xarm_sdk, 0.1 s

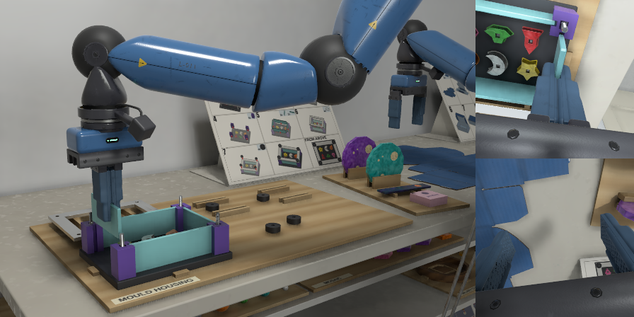R 485 -271 141, 0 0 -100, 0 100 0, 94. L 376 631 105, 0 0 -100, 6 100 0, 4. Base. Camera -318 960 345, 75 -62 -21, -63 -77 1
right.set_servo_cartesian([485.4, -271.5, 141.4, -180.0, 0.0, -180.0])
right.set_gripper_position(850)
left.set_servo_cartesian([375.9, 631.2, 104.5, -179.8, 0.1, 176.8])
left.set_gripper_position(36)
base.move(0.0, 0.0, 0.0)

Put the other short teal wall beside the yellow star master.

right.set_servo_cartesian([485.5, -271.6, 141.3, -180.0, 0.0, -180.0])
left.set_servo_cartesian([376.3, 631.2, 101.5, -180.1, -0.3, 177.2])
left.set_gripper_position(0)
base.move(0.0, -0.1, 0.0)
